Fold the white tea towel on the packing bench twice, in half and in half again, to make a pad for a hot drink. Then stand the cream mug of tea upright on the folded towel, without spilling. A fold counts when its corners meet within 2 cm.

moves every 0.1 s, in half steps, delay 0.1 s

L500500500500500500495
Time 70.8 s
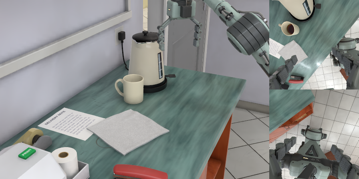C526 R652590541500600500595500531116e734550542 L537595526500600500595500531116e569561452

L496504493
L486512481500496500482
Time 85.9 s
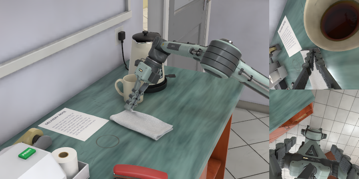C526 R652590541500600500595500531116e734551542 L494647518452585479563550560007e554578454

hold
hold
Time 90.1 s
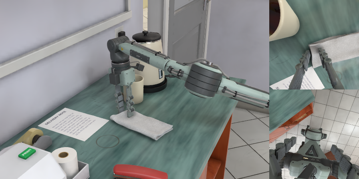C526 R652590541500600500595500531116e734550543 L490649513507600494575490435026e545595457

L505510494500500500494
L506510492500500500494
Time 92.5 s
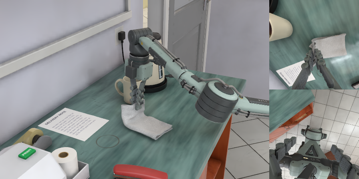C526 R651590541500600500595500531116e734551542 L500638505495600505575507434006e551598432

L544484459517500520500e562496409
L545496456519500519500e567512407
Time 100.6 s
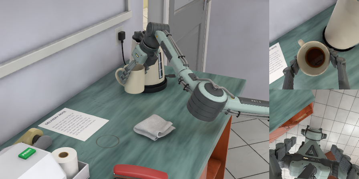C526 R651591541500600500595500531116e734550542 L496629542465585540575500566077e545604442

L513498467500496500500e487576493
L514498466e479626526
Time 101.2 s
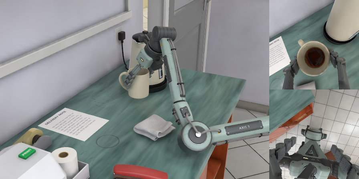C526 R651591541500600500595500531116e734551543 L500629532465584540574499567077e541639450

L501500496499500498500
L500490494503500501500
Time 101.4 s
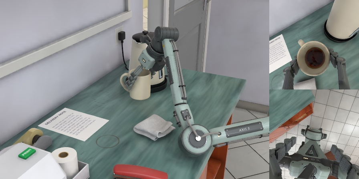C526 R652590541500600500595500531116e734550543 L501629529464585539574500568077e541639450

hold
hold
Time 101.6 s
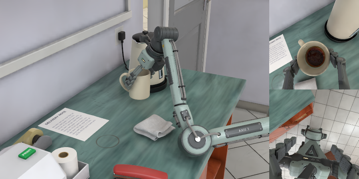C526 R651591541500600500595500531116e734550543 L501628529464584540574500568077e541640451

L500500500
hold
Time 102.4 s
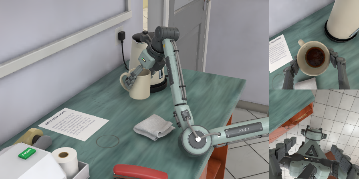C526 R652591541500600500595500531116e734550543 L501628529463584540573500568077e541640451

hold
hold
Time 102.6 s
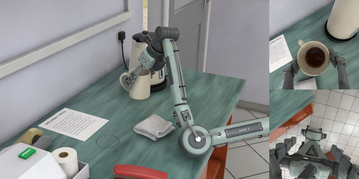C526 R652591541500600500595500531116e734550543 L501628529463584540573500568077e541640451

hold
hold
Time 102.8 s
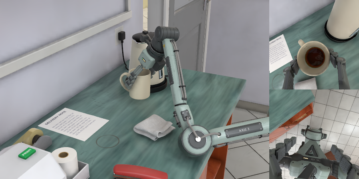C526 R652591541500600500595500531116e734550543 L501628529463584540573500568077e541640451

hold
hold
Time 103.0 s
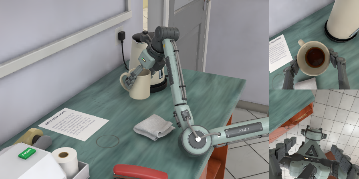C526 R652591541500600500595500531116e734550543 L501628529463584540573500568077e541640451

hold
R499498498 L500498500
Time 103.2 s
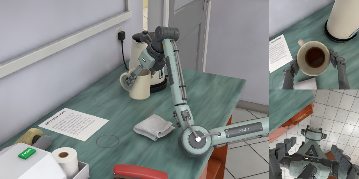C526 R652591541500600500595500531116e734550543 L501628529463584540573500568077e541640451

R499488498e500488500 L500488500e500486500
R500472500e500472500 L500470500e500470500
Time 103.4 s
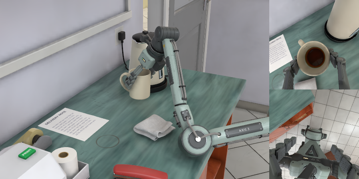C526 R652590541500600500595500531116e734550542 L501628529463584540573500568077e541640451

R502456499e500460500 L502452499e499454498
R502450499e497458499 L502446499e499444496
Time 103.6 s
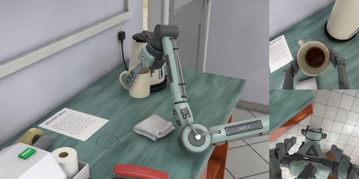C526 R651587541500600500595500531116e734548542 L501625529463584540573500568077e541637451

R500452500e497458499 L501448497e499446496
R502458499e500460500 L501454497e499456498
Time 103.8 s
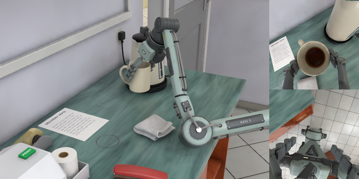C526 R651582541500600500595500531116e734543542 L501619529463584539573500568077e541631450

R502462499e501460502 L500460500e500462500
R500472500e503460503 L501468502e502472506
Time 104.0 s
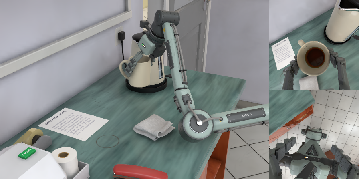C526 R651577541500600500595500531116e734538542 L501614529463584540573500568077e541626450

R500486500e503474501 Le502490506
L502496499
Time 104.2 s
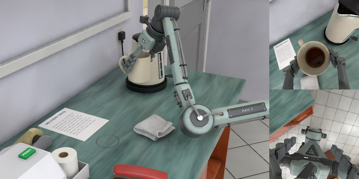C526 R651573541500600500595500531116e734534542 L501611529463584540573500568077e541623450

hold
hold
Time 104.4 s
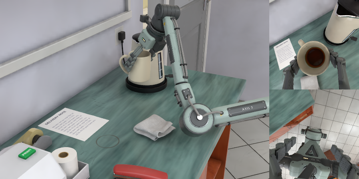C526 R651573541500600500595500531116e734533543 L501611529463584540574500568077e541623451

L501494497
L501496497
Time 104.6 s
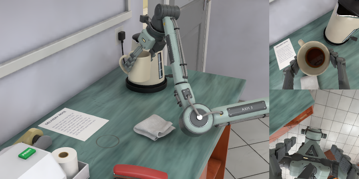C526 R651573541500600500595500531116e734533542 L501611529463584540573500568077e541623451

L504500492500498500500
L507504483500494500500e503514497
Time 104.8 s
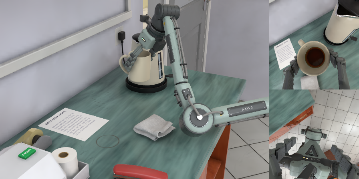C526 R651573541500600500595500531116e734533542 L501611529463584540573500568077e541623451

L513510467499490498500e507522487
L517516453497488499500e510530484
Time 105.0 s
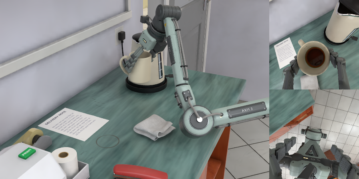C526 R651573541500600500595500531116e734533542 L502611527463584539572500569077e542625451

L521520445497486499500e514530470
L521520441497482499500e516516451
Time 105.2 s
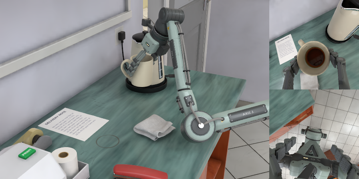C526 R651573541500600500595500531116e734533542 L503613523462584538570499572077e543629449

L523520438497482499500e519508440
L523522438497482499500e522506436
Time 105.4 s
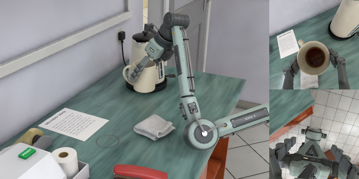C526 R651573541500600500595500531116e734533543 L506616515459584534564500577077e545632444

L523522438499482498500e526506437
L524524436499482498500e531508438
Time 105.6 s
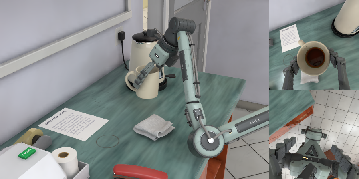C526 R651573541500600500595500531116e734533542 L508619508457585531558500581077e547633437

L525526433497482499500e533514444
L521528441498484501500e534520449
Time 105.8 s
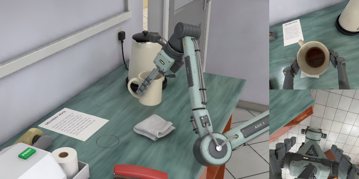C526 R651573541500600500595500531116e734533543 L510621503455585529554499584077e551635430

L517532453500488500500e535524458
L513536467499492498500e532520463
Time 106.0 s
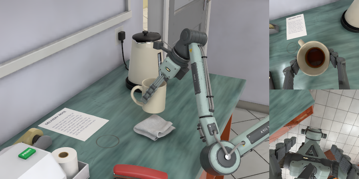C526 R651573541500600500595500531116e734533543 L513625495453584525547500588077e555637424

L509536476e530514463
L506534486e528502462
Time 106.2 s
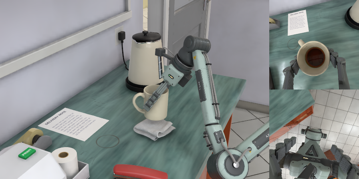C526 R651573541500600500595500531116e734533543 L514629491452585524544500590077e558640420

L504528492e523498467
L503522495500498500500e517500480
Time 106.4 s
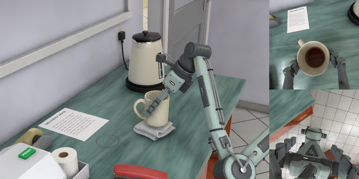C526 R651573541500600500595500531116e734533542 L514633489452585523544500590077e562640416

L503516497
L502510499
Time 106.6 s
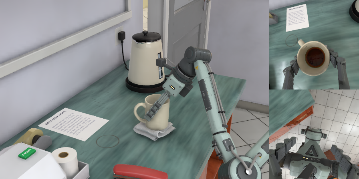C526 R651573541500600500595500531116e734533542 L514636488452585523544500590077e564640413

L502504499
hold
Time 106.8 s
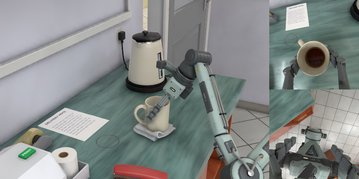C526 R651573541500600500595500531116e734533542 L515637488452585523543500590077e565641413

hold
L500504500500500500533
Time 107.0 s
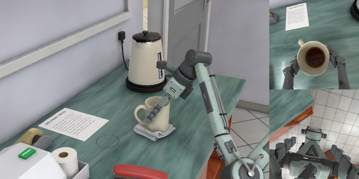C526 R651573541500600500595500531116e734533542 L515637488452585523543500590077e565641413

hold
hold
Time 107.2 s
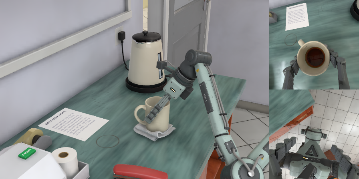C526 R651573541500600500595500531116e734533542 L515638488452585523543500590077e565641413

hold
hold
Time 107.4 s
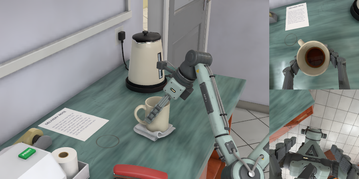C526 R651573541500600500595500531116e734533542 L515638488452585523543500590081e565641413

hold
hold
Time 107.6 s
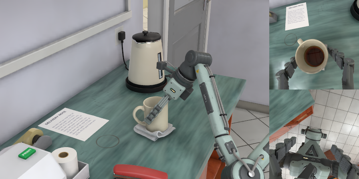C526 R651573541500600500595500531116e734533542 L515638488452585523543500590103e565641413

hold
hold
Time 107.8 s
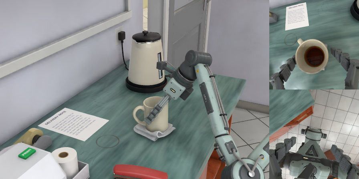C526 R651573541500600500595500531116e734533542 L515638488452585523543500590110e565641413

L504494499
L507486496
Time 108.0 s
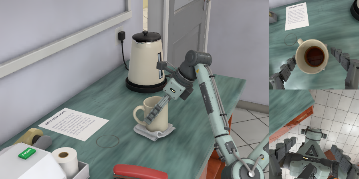C526 R651573541500600500595500531116e734533542 L515638488452585523543500590110e565641413

L515472493
L522460491
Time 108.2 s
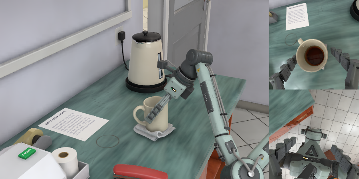C526 R651573541500600500595500531116e734533542 L515637488452585523543500590110e565641413

L527450487501502502500e491480499
L531444486504506505500e497476490
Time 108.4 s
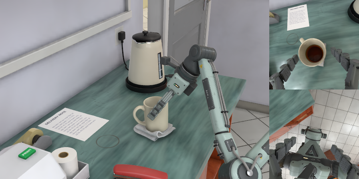C526 R651573541500600500595500531116e734533542 L518632487452584523543500590110e563640414

L534440483506510511500e500488494
L536436482509512514500e503496495
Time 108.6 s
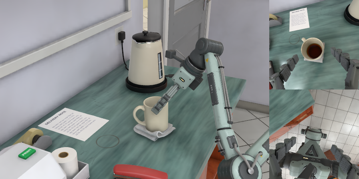C526 R651573541500600500595500531116e734533542 L521626485451583525545500589110e563638413

L537434484509512516500e504494492
L535436485510512518500e505492490
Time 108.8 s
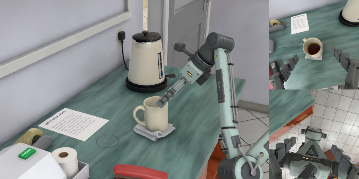C526 R651573541500600500595500531116e734533542 L525619483447579531549499587110e563637412

L527450487509510514500e504492492
L518466492505506509500e501494496
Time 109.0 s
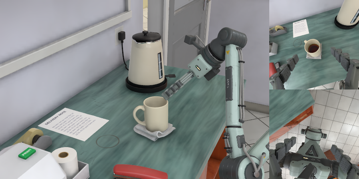C526 R651573541500600500595500531116e734533542 L529612481443574536553500585110e564636411

L510482497502504506500e501492497
Le501498497
